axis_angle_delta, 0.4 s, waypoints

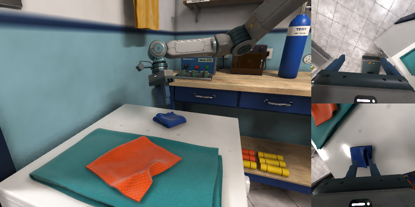R 496 -549 929, 2 35 -94, 25 -91 -33, 35. L 726 238 1109, 0 0 -100, 0 -100 0, 110. Camera 787 48 1167, -37 -86 -34, -92 40 -2

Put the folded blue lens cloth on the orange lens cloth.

right position: -1.6 7.4 0.7; rotation: -1.00 -0.08 0.03 33.3; gripper: 4.7
left position: 0.0 0.1 0.0; rotation: -0.64 -0.77 0.00 0.2
